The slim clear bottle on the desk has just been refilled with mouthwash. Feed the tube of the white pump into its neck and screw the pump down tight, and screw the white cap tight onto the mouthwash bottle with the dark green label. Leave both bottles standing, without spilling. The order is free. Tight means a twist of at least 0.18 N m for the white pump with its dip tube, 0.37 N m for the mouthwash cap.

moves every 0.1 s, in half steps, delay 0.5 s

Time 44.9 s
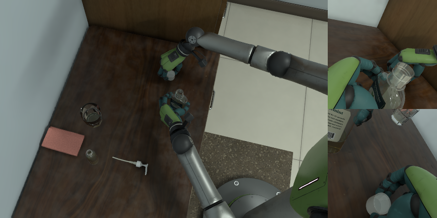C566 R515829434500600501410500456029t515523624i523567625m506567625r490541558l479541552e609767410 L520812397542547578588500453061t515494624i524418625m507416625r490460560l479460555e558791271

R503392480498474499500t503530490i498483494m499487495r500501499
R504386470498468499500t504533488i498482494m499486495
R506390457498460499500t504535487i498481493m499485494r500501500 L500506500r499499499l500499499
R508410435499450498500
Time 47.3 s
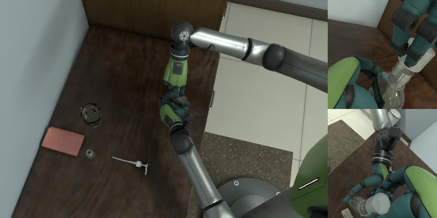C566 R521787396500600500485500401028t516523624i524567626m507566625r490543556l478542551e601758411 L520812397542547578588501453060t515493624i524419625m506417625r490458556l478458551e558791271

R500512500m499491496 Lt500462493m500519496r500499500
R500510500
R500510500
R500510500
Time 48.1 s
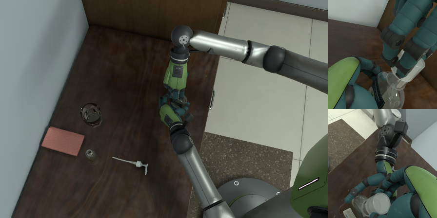C566 R521792396500600500485500401028t516524624i524567626m506566625r490543556l478542551e601760411 L520812397542547578588501453060t515493624i524419625m507417625r490457556l478458551e558791271

R500510500
R500500500 L500500500500500500500
Rt502528491i498483495m500489497
hold
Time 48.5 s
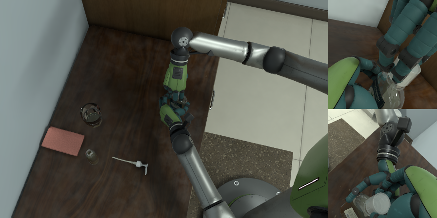C566 R521794396500600500485500401028t516524624i524567626m506566625r490543556l478542551e602761410 L520812397542547578588501453060t515493624i524419625m507417625r490457556l478458551e558791271

Rm500489496
hold
hold
R500500500500502500500
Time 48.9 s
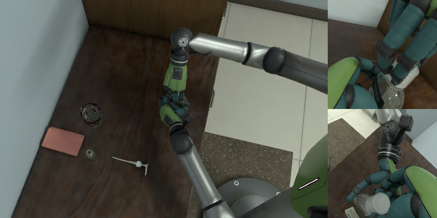C566 R521794396500600499485500401028t516524624i524567626m506566625r490543556l478542551e602761410 L520812397542547578588501453060t515493624i524419625m506417625r490457556l478458551e558791271

R500500500500522500500t501525492i497485495m500491497
R500500500501546502500
R500500500501570502500
R498500501501586502500
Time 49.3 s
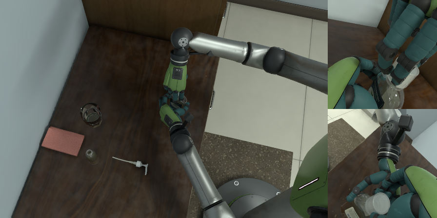C566 R521794396500600499485499401028t516524624i524567626m506566625r490543556l478542551e602761410 L520812397541547578588501453060t515493624i524419625m506417625r490457556l478458551e558791271

R498500499499594502500
R499498498499594502500 Lt502462493
R499498498499594502500t505529491i498484495m500489496
R498496499499592504500t506532489i498482494m500487495
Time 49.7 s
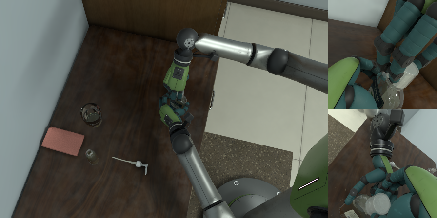C566 R521794396500600500455500411028t514524624i524566626m506566625r490543556l478542551e609766411 L520812397542547578588501453060t514493624i524419625m506417625r490457556l478458551e558791271

R498496499499594504500t506535487i497481493m499485494
R498496499499594502500
R498494499499594502500t506535487
R498494501501594502500
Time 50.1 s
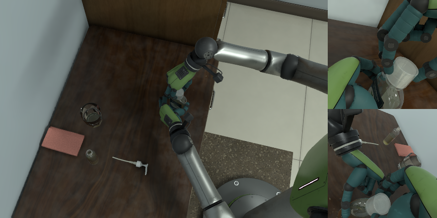C566 R521795396501600500408501461028t513524624i524566626m506566625r490543556l478542551e621774409 L520812397542547578588501452060t515493624i524419625m506417625r490457556l478458551e558791271

R498494501501596502500
R498494501500596500500e443506446
R498496501500596500500e436492460
R498496501501592502500e433488457
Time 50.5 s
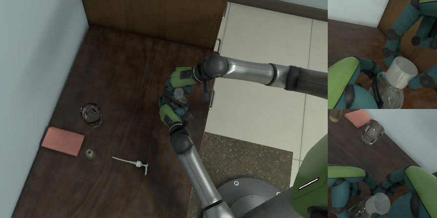C566 R521795397500600499408500539027t514524624i523566626m505566625r490543556l478542551e622782400 L520811397542547578588501453060t515493624i524418625m507417625r490457556l478458551e558791271

R498494501501582502500e436488452
R497492503500574500500e437492427
R497492503502562499500e442498398
R499496498501534498500e464498427
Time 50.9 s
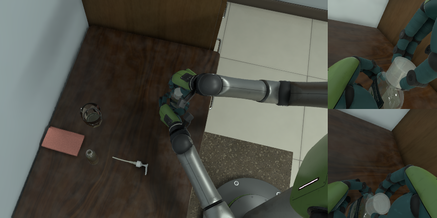C566 R521795397500600499449501586027t514524624i523566626m505565625r490543556l478542551e611784388 L520811397542547578588501453060t515493624i524418625m506417625r490457556l478458551e558791271

R499496498501512498500e485498471
Rt508535487
hold
R500500500500500500500
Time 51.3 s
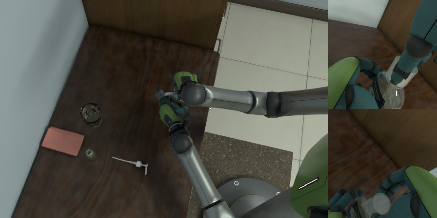C566 R521795397499600499501501600027t513524624i523566626m505565625r490543556l478542551e599783373 L520811397542547578588501453060t517492625i524418625m506417625r490457556l478458551e558791271

Lt498463492
hold
hold
R498494499500498500500t504527491i498485495m500490495
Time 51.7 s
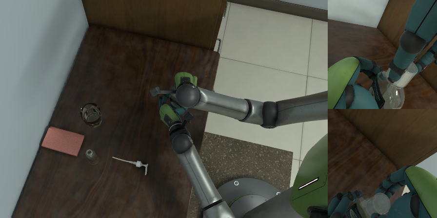C566 R521795397500600500506500600027t515524624i523566626m505565625r490543556l478542551e598783369 L520811397542547578588501453060t517492625i524418625m506417625r490457556l478458551e558791271

R498494499500494500500t501510498i499495499m500497499e499496513
R498494499500488500500t500499500i500501500m500501500e505498524
R498494499499482498500t500499500i500501500m500501500e510500526
R498496499501466498500t500499500i500502500m500502500e521506529
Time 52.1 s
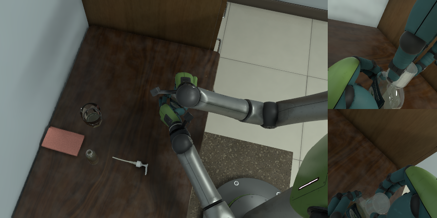C566 R521796397500600500506500600027t516523624i523566626m505565625r490543556l478542551e598783369 L520811397542547578588501453060t516492624i524418625m506416625r490457556l478458551e558791271

R499500498501448498500t500499500i500503500m500502500
R501502498499422498500t500497500i500505500m500506500r500499501l500499501
R499502496499402498500t500492499i500510500m501511500r500499502l500500503e570504584
R501504496499392498500t500492500i500511500m501512500r500500505l500499504e575492601
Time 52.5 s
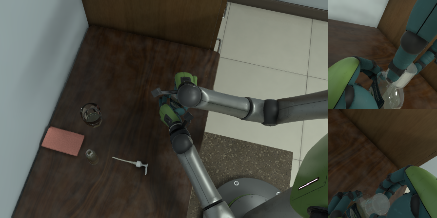C566 R521795397500600500499500600032t515520625i523568626m505566625r490543556l478542551e600783373 L520812397542547578588500453060t515492624i524418625m506416625r490457556l478458551e558791271

R503504495499392498500t500495500r500499504l501497504e567484589
R503502495499390498500r500498506l501498505e558478577
R503502497499390498500i501501500r500499505e543470571
R504504499499390498500t500501500r500500504e527462565
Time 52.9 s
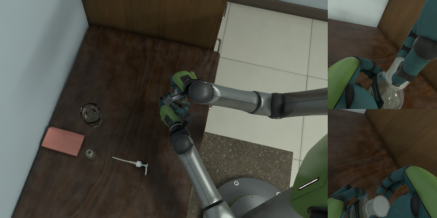C566 R521795397500600500447500585042t515517625i523574626m505573625r490542557l478541552e610786384 L520812397542547578588501453060t515493624i524418625m506416625r490457556l478458551e558791271

R502502501499390498500r500500502l500500502e506458557
R503504503499390496500e484454546
R501502504497394497500e463456531
R501502502497392497500e445456518
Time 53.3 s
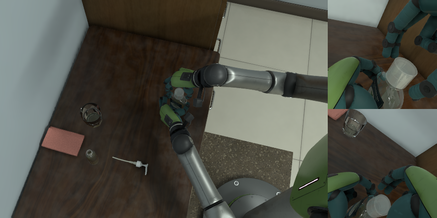C566 R521795396501600501402500520055t515512624i523581626m506581625r490540564l479539558e622781402 L520812397542547578588501453060t515493624i524418625m506416625r490457556l478458551e558791271

R501502502499392498500
R501502502499392498500
R501500504499392496500
R501500504499392496500
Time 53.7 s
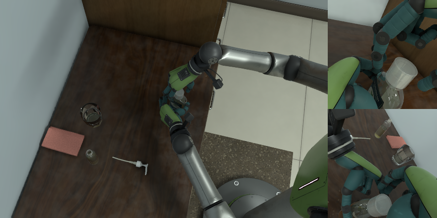C566 R522795396501600501419501442054t515512624i524581626m506581625r490540566l478539560e619771412 L520812397542547578588501453060t515493624i524418625m506416625r490457556l478458551e558791271

R500500500501390496500e411426480
R502500499501390496500e416410485
R501500504501392496500e424406480
R502500506501394496500e433414471
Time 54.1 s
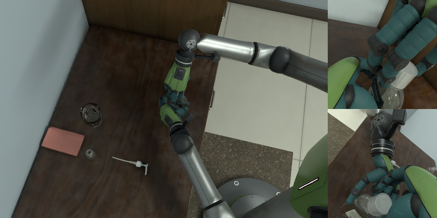C566 R522795396499600500486500401054t515512624i524581626m506581625r490540566l478539560e603760412 L520812397542547578588501453060t515493624i524418625m506416625r490457556l478458551e558791271

R499498504501396496500e446424470
R499498504501418498500e462444478
R499498504499444498500e480466487
R501500502499472498500
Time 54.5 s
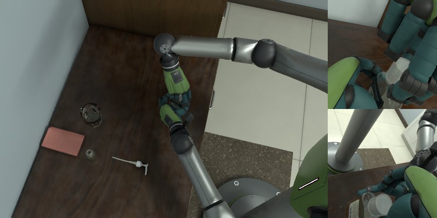C566 R522795396499600500563500422054t515512624i524581626m506581625r490540566l478539560e586743408 L520812397542547578588501453060t515493624i524418625m506416625r490457556l478458551e558791271

Lt502463493i498520497
hold
R500500500500500500500
Rt500503500i500497500m500497500
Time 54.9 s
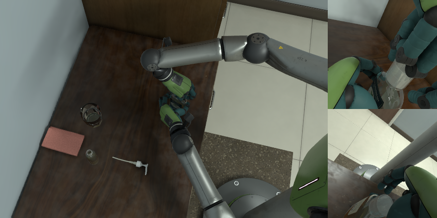C566 R522795397500600499597500475054t515512624i524581626m506581625r490540566l478539560e577731403 L520812397542547578588501453060t515493624i524418625m506416625r490457556l478458551e558791271

Rt500505500i500495500m500495500
Ri500495500m500495500
Rt500504500i500494500m500495500
Rt500504500i500494500m500495500
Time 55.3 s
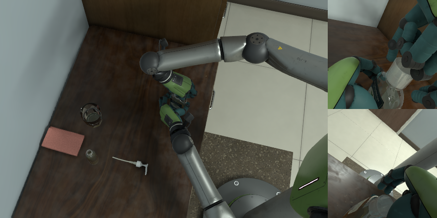C566 R522795397500600499597500477054t515512624i524581626m506581625r490540566l478539560e577730403 L520812397542547578588501453060t515493624i524419625m506417625r490457556l478458551e558791271

Rt500504500i500493500m500495500
Rt499504500i500493500m500495500
Rt499504500i500493500m500495500
Rt500505500i500493500m500495500
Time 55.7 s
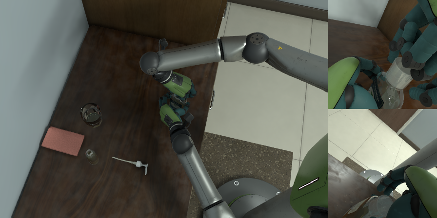C566 R522795397500600499597500477042t516518625i524574626m506575625r490540566l478539560e577730403 L520812397542547578588501453060t515493624i524419625m506417625r490457556l478458551e558791271

Rt500500499i500493500m500498500
R500500500500504500500t500499500i500493500m500500499
R500502500500524500500t500509498i499496498m500496498
R500502500501546502500t502524494i498491496m500490496r500500498l501500498
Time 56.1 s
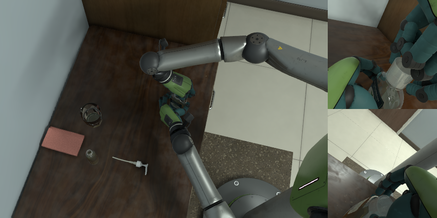C566 R522795397500600500597500477031t515522625i524565626m506569626r490540566l478539560e577730403 L520812397542547578588501453060t515493624i524419625m506417625r490457556l478458551e558791271

R501502498501572502500t503529492i498489496m500487496r500500497
R501502498501592502500i498489496l501500497e539516543
R501502498499598502500t504527492i497488496m499486495r500500497e556516557
R501502498499600502500t505529490i497486495m499483494r500500497l501500497e570518563
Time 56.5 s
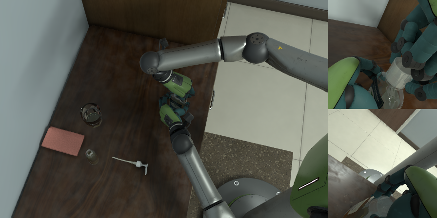C566 R522795397500600500595500469028t514521624i524561626m506568625r490540566l478539560e577731403 L520812397542547578588501453060t515493624i524419625m506417625r490457556l478458551e558791271

R499502498499590502500t505533488i497484494m499481493r500500497e573518558
R499504498499582502500t505534487i497483493m499481492r500500497l500500498e571516550
R499502498499576502500r500501497l500500498e570514547
R500502500499576502500l500500498e570510542
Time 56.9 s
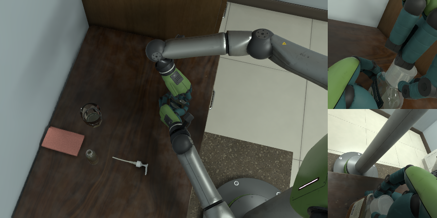C566 R522795396500600501559500420025t514525624i524561625m507568625r490540562l479539557e586734412 L520812397542547578588501453060t515493624i524419625m506417625r490457556l478458551e558791271

R498502501499576502500e569506538
R498502499499576504500t505533487r499501498l500501499e566502533
R498502499501576504500e563496530
R500502500501574502500e555492526
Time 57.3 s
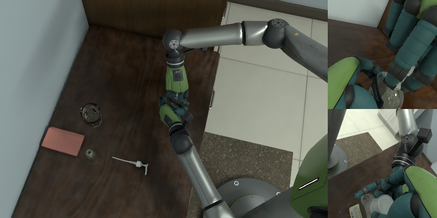C566 R522795396501600500493500400024t515526624i524561625m506568625r491540558l479539553e600737423 L520812397542547578588501452060t515492624i524418625m506416625r490457556l478458551e558791271

R500502500499574502500r500502499l500501499e546488522
R500500500499574502500
R498500501501574502500
R498500499501574502500
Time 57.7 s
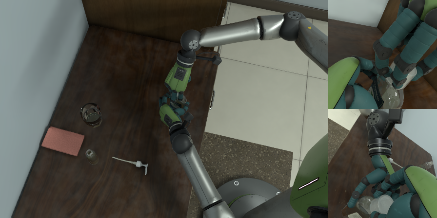C566 R522795396501600500446500416024t515526624i524561625m506568625r490541557l479540552e614737430 L520812397542547578588501452060t515492624i524418625m506416625r490457556l478458551e558791271

R499500498498574501500
R500498500498576501500
R498498501500576500500
R496498501500578500500e475524484
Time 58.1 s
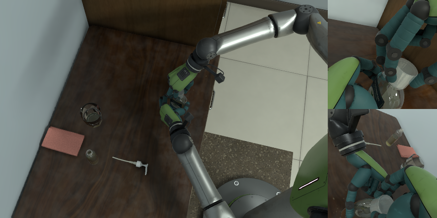C566 R521795396500600500409500458024t515526624i524561625m506568625r490543556l478541551e622735434 L520812397542547578588501452060t515493624i524418626m506416625r490457556l478458551e558791271

R496498501500576500500e463522481 Lt503462493m499518497
R499498502500574500500t509533487i497485494m499479491l500501500e458522477
R501500502502556499500
R501500502502538499500t512535487i498488496m498476490
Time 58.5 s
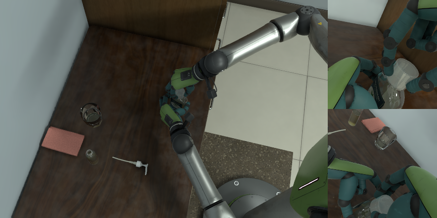C566 R521795396500600499402500519024t512526624i524560625m506569625r490543556l478541551e622738433 L520812397542547578588501452060t514493624i524419626m507417625r490457556l478458551e558791271

R501500502500528500500
R500500500500490500500t515535486m499475489 L500500500500500500500
Ri498494497m500473488
Ri499497499 Lt505463493i497520496m500519496
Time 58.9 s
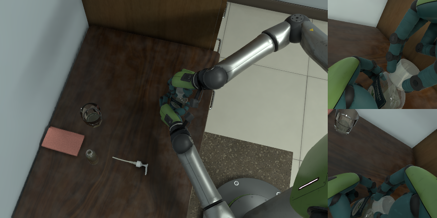C566 R521795396500600500420500561020t509527623i523555624m507569625r490543556l478542551e615743428 L521812397542547578588501452060t514493624i525419626m507417625r490457556l478458551e558791271

Rt512535485i498495498m498472487
hold
R501502502500508500500
R501502502500522500500
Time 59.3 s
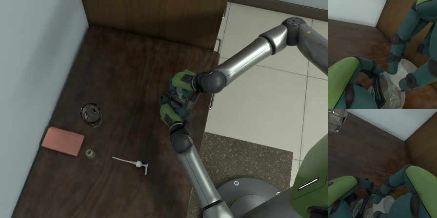C566 R521795396499600500419499559016t512529624i523550623m506569626r490543556l478542551e615743428 L521812397543547577587501451060t514492624i524418626m506416625r490457556l478458551e557791271

R501500498499526498500t498524489i498490496m499480492 Lt506461493m499518497
R503500495i497485494m499485494 Li498516497m498515498
Rt497517492i497483493
R503500497500500500500t498518491i499482492m498485493
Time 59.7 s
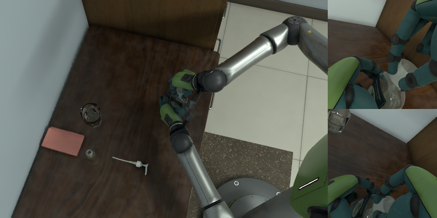C566 R521795396499600500420499560003t521539621i522549622m507565625r490543556l478542551e615744428 L521812397543547577587501451060t514493624i524419625m507417625r490457556l478458551e558791271

Rm498484493
Rt499519490i502482493 Lt509459493
R505502494498512499500m500484492
R503504497498540499500t499519490i497480492m501484492e470508482
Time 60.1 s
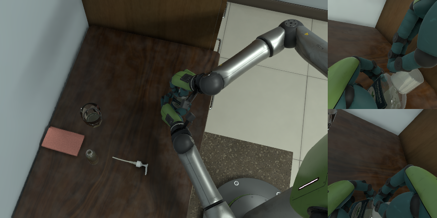C566 R521795397499600500428500569000t521546619i518554625m507558624r490543556l478542551e612745426 L522811397542547578587502451060t513495624i524422625m507419625r490457556l478458551e558791271

R503504497499562498500i492485493m501483491e454514470
R503504497499568498500t502511494i494490495e449520461
R503504497498570499500m499482491e450522458
R505506496498572499500t503509496e452522456
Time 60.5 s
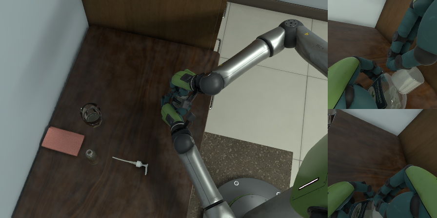C566 R520795397499600500431499572000t518550618i527550625m504557625r490543556l478542551e612745426 L522811397542547578587502451060t513496624i524422625m507419625r490457556l478458551e558791271

R500500500500500500500 L500500500500500500500t504458493i498514498m499515496
Rt502507496
Rt502509495i495490496m499485492
Lt504461493i498517497m499518495
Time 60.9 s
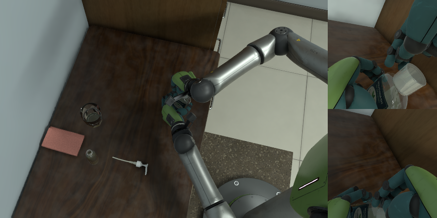C566 R520795398498600500478500598000t515558615i524543622m505555625r490543556l478542551e602749419 L522812397542547578587502451060t513496624i524423625m507420625r490457556l478458551e559791271

Rm500485492
Ri496486493
R499496496t504504498i498491496m502489494r500499501l500499501
R499486496t502482506i502510501m503506499r500498504l501498503
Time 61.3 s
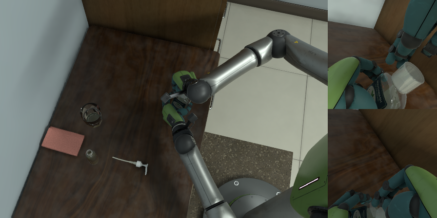C566 R520795398498600500472499596000t515558616i523546624m504553624r490543556l478542551e602749419 L523812397542547578587503451060t512495624i525422625m507419625r490457556l478458551e559791270

R496476495500494500500t500461509i503532503m501522501r500498508l501499504
R494468495500484500500t499455509i502535502m501528501r500499505l501498506
R497472497499466498500t499455509i501532502
R501482498499444498500t501480501i499513499m502512500r500500502l500499504
